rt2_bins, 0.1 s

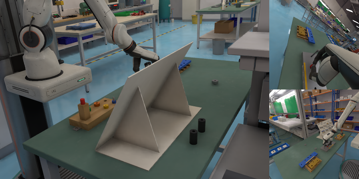R 408 343 33, 4 5 -100, 49 87 7, 0, tips 25 52 154, 27 79 157, 9 64 89, -14 61 80, -31 59 72. Base. Camera 1080 -646 465, -57 73 -37, 81 59 -7

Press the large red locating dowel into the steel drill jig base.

0 128 128 129 128 128 128 255 128 128 128 128 128 128 128 128 128 128 128 128 128 128 128 128 128 128
